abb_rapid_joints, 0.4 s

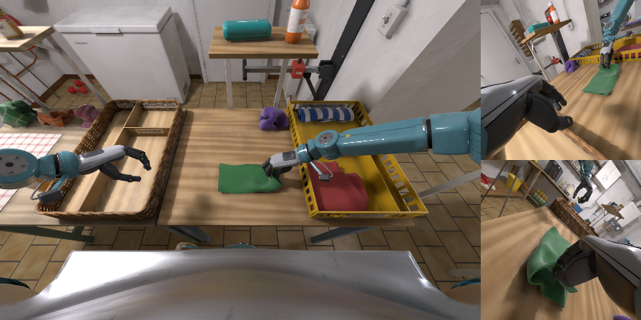R joints 91 42 -129 97 -21 19 83, 412 -120 39, 1 19 -98, 7 98 19, 0, tips 16 41 123, 20 57 124, 4 56 123. L joints 67 97 -91 125 123 -20 -33, 353 294 162, -2 -40 -92, -84 50 -20, 25, tips 15 -27 124, 21 -67 126, 4 -67 126. Torso joints 340. Base. Head 0 57. Camera 127 0 582, 54 0 -84, 0 -100 0
T_ROB_R: MoveAbsJ [90.7,42.1,-129.2,97.1,-20.9,18.7,82.5], vmax, fine, tool0;
T_ROB_R: g_MoveTo 0.0;
T_ROB_R: Set_thumb [15.7,41.5,122.6];
T_ROB_R: Set_index [20.3,57.1,124.4];
T_ROB_R: Set_middle [4.0,55.7,123.5];
T_ROB_L: MoveAbsJ [67.4,96.6,-91.0,125.2,123.3,-20.4,-33.0], vmax, fine, tool0;
T_ROB_L: g_MoveTo 24.6;
T_ROB_L: Set_thumb [14.8,-27.1,124.3];
T_ROB_L: Set_index [20.9,-66.8,125.6];
T_ROB_L: Set_middle [4.0,-66.8,125.5];
Set_torso [339.6];
Set_base [0.0,0.0,0.0];
Set_head [0.0,57.3];

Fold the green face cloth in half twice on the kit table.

T_ROB_R: MoveAbsJ [92.4,41.9,-130.1,98.3,-20.8,18.3,83.7], vmax, fine, tool0;
T_ROB_R: Set_thumb [16.7,51.1,119.0];
T_ROB_R: Set_index [20.3,48.2,121.4];
T_ROB_R: Set_middle [4.1,54.1,122.7];
T_ROB_L: g_MoveTo 24.4;
T_ROB_L: Set_thumb [14.9,-27.6,124.3];
T_ROB_L: Set_middle [4.0,-66.0,125.5];
Set_base [0.0,-0.1,0.0];
